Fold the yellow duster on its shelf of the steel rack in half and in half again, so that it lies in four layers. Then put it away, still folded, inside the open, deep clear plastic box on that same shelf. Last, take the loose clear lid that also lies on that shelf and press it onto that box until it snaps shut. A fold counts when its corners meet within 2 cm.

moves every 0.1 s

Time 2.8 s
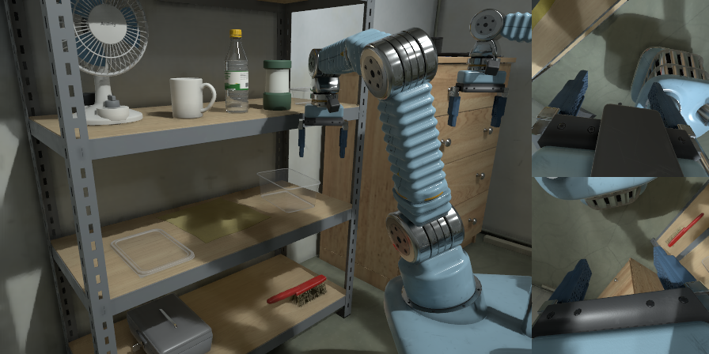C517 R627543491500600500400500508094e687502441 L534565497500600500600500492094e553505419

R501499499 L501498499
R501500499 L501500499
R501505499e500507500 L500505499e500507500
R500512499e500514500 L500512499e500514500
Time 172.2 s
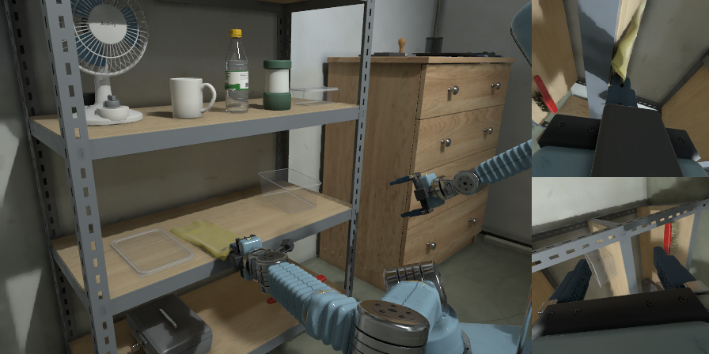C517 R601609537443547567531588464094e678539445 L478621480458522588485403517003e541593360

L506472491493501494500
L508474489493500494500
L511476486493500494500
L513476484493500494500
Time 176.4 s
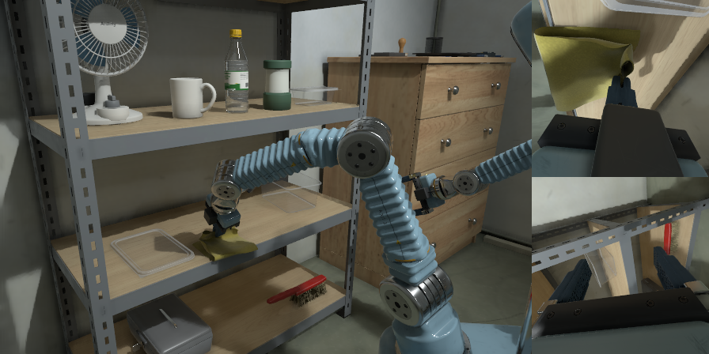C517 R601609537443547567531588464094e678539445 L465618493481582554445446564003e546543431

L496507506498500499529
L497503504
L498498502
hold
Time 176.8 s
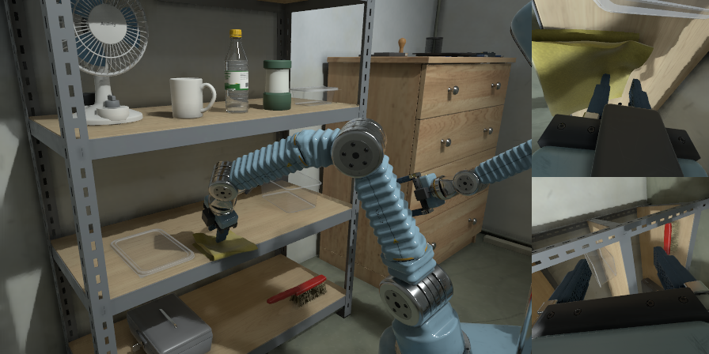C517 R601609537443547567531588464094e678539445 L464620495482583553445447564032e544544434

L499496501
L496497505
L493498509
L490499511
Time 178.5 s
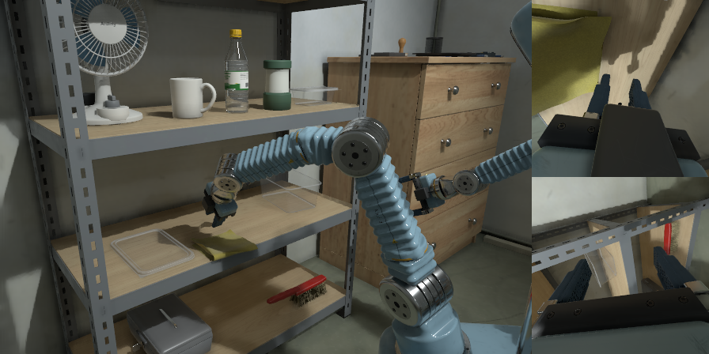C517 R601609537443547567531588464094e678539445 L462612506470576558452435560032e545543434

L523502517496498510500
L518507514497499508500
L510513507499499504500
L504513502
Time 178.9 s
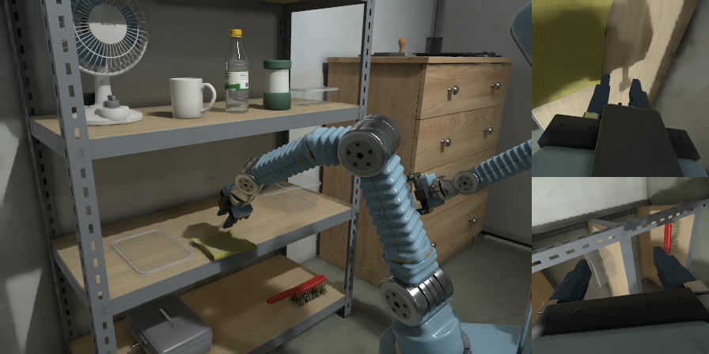C517 R601609537443547567531588464094e678539445 L468617510462574555457433561032e548542431

hold
hold
hold
L501498500
L501500500
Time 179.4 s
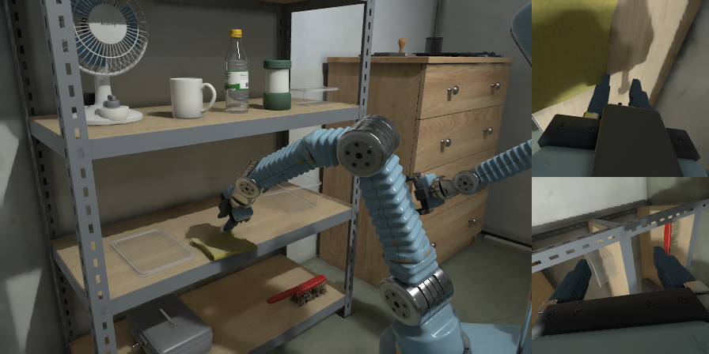C517 R601609537443547567531588464094e678539445 L468618510462574555457433561032e547542431

L501502500
L500503500
L500503500
L500503499
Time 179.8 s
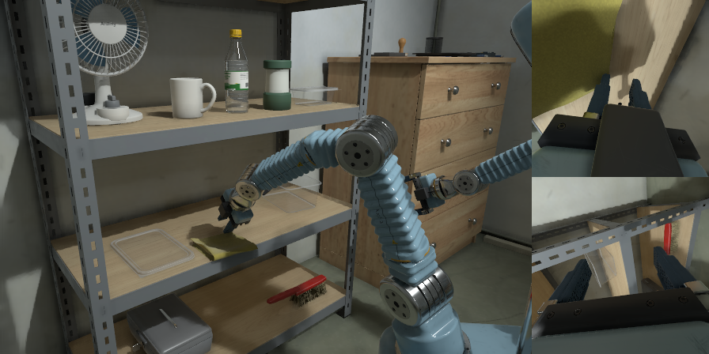C517 R601609537443547567531588464094e678539445 L468620510462574555457433561032e547543432

L501503499499500501500
L501503499
L501504499500501500500
L500498500500500500500
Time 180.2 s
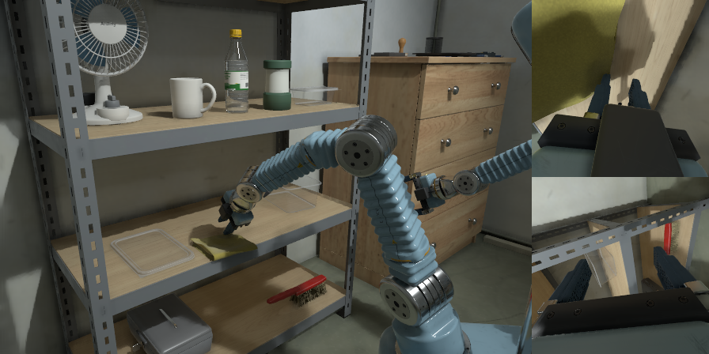C517 R602609537443547567530588464094e678539445 L468621510462574555458433561030e546543432

hold
hold
L501499499
hold
hold
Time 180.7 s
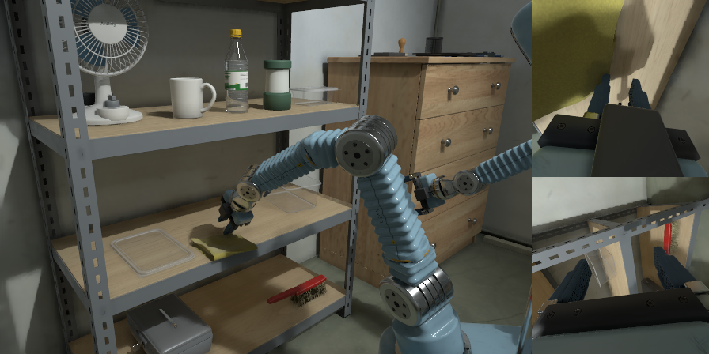C517 R601609537443547567531588464094e678539445 L468621510461574555458433561031e547543432

L501497500
L501491499500501499500
L500484498
L500479497
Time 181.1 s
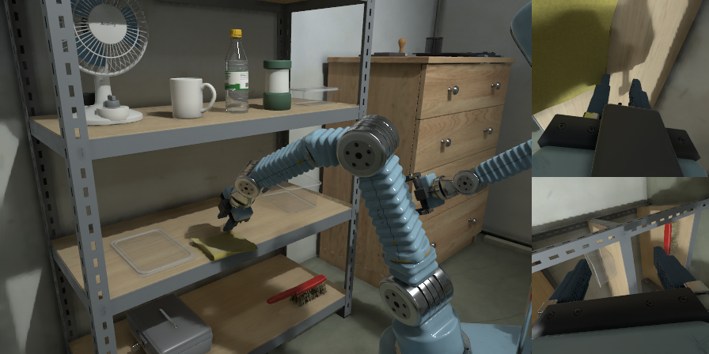C517 R601609537443547567531588464094e678539445 L468617510462575555458433562032e547542431

L501479498
L500485498501500500500
hold
hold
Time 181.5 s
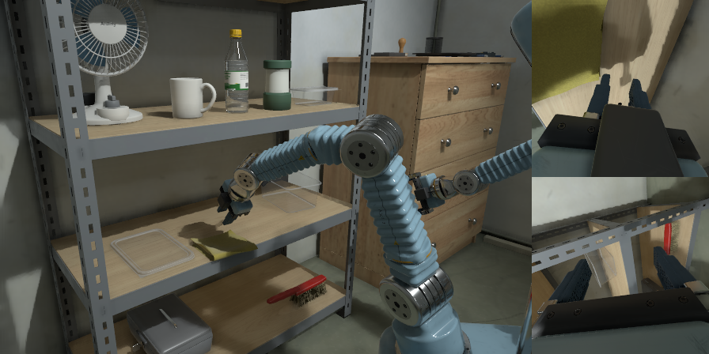C517 R601609537443547567531588464094e678539445 L468613510463574556458433561032e548542429

hold
L505490481504494501524
L510483462509489502500
L514482452513491503500
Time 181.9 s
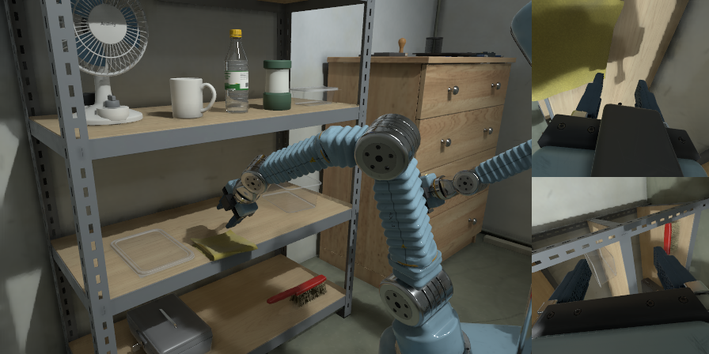C517 R601609537443547567531588464094e678539445 L470609500456569558454428551056e553541422

L516489454514496504500
L519495454515502506500
L521500455515507507500
L520508459516510508500
